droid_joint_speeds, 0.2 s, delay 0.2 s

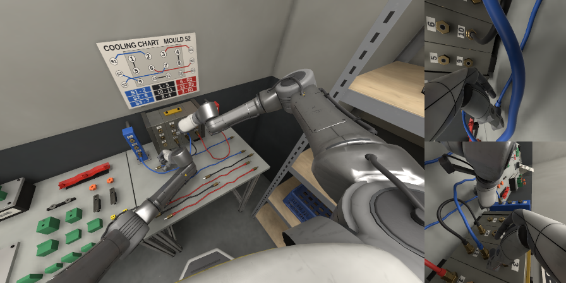R joints 80 46 -107 91 38 -7 -5, 753 -74 167, 67 3 -74, -15 98 -10, 12, tips 16 31 122, 18 71 124, 7 47 80, -11 43 71. L joints 35 1 -48 62 -27 -88 44, 669 103 13, -1 64 -77, -100 -5 -3, 11, tips 16 -31 122, 18 -71 124, 7 -47 80, -11 -43 71. Torso joints 873. Base. Camera 133 -27 712, 65 -22 -73, -32 -95 0

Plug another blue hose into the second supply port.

[0.00, 0.00, 0.00, 0.00, 0.00, 0.00, 0.00, 0.89, 0.000, 0.000, 0.000, 0.000, 0.000, 0.000, 0.000, 0.000, 0.000, 0.000, 0.000, 0.000, 0.00, 0.00, -0.01, -0.05, 0.00, 0.04, 0.03, 0.89, 0.000, 0.000, 0.000, 0.000, 0.000, 0.000, 0.000, 0.000, 0.000, 0.000, 0.000, 0.000, 0.000, 0.000, 0.000, 0.00]
